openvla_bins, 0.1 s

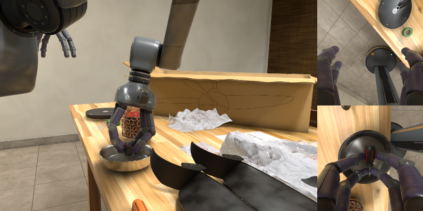R -89 113 724, -19 98 1, -92 -17 -36, 23, tips 22 -21 175, 22 21 175, -22 7 175, -22 -12 175. L -461 -228 1155, 0 98 18, 92 7 -38, 151, tips 22 88 176, 22 -88 176, -22 -88 176, -22 88 176. Camera 296, 0 -98 -18

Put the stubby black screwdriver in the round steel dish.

128 132 128 128 128 128 13 128 128 128 128 130 129 128 129 129 128 127 129 128 128 128 128 128 128 255 128 128 128 128 128 128 128 128 128 128 128 128
